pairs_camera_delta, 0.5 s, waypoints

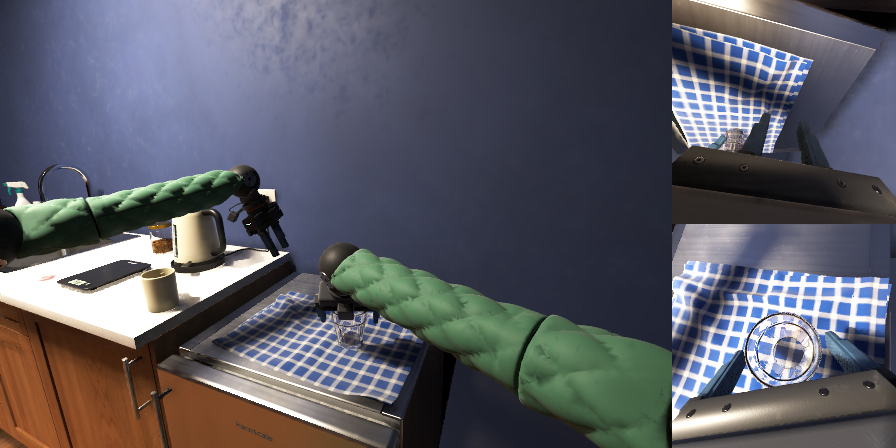R 31 215 770, 9 66 75, 99 -1 -11, 110. L -159 68 939, 42 87 27, 41 -45 80, 38. Camera 591, -4 -97 -24

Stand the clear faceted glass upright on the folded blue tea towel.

R: position x=-4 y=-54 z=-60 rotation rx=-0.1 ry=+0.0 rz=+0.0 grip=+1 | L: position x=-5 y=-3 z=-11
